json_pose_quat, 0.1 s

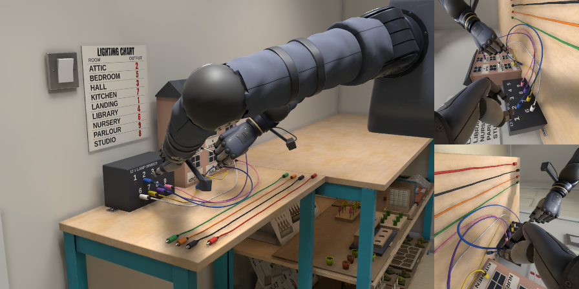R 555 22 869, 75 -3 -66, -9 98 -15, 0, tips 16 41 126, 18 52 126, 6 45 62, -10 43 56, -22 42 51. L 588 227 894, 82 -1 -57, -8 99 -14, 6, tips 15 -32 124, 16 -62 126, 7 -43 75, -10 -40 66, -21 -39 59. Base. Camera -183 1057 1199, 57 -79 -21, -81 -58 -1
{"right": {"position": [0.555, 0.022, 0.869], "rotation": [0.406, -0.072, 0.910, -0.051], "gripper": 0.000, "thumb": [0.016, 0.041, 0.126], "index": [0.018, 0.052, 0.126], "middle": [0.006, 0.045, 0.062], "ring": [-0.010, 0.043, 0.056], "little": [-0.022, 0.042, 0.051]}, "left": {"position": [0.588, 0.227, 0.894], "rotation": [0.463, -0.070, 0.882, -0.043], "gripper": 0.006, "thumb": [0.015, -0.032, 0.124], "index": [0.016, -0.062, 0.126], "middle": [0.007, -0.043, 0.075], "ring": [-0.010, -0.040, 0.066], "little": [-0.021, -0.039, 0.059]}, "base": [0.000, 0.000, 0.000]}

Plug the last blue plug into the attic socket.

{"right": {"position": [0.555, 0.023, 0.869], "rotation": [0.407, -0.070, 0.909, -0.047], "thumb": [0.016, 0.054, 0.122], "index": [0.019, 0.040, 0.121], "middle": [0.007, 0.045, 0.063], "ring": [-0.011, 0.042, 0.056], "little": [-0.021, 0.041, 0.051]}, "left": {"position": [0.588, 0.226, 0.894], "index": [0.015, -0.062, 0.126]}}
